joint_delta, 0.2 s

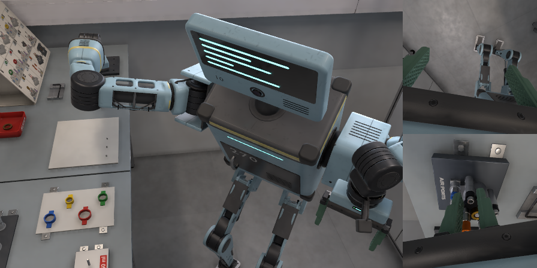R joints 133 42 82 100 85 76 -22, 46 -745 83, -11 -18 -98, 86 -52 0, 20. L joints 31 128 30 129 -43 85 -133, 319 292 244, 0 0 -100, 0 -100 0, 110. Torso joints 367. Base. Camera 909 260 951, -65 -38 -66, -53 85 3

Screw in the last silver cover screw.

R500501500499500500499504 B500500500
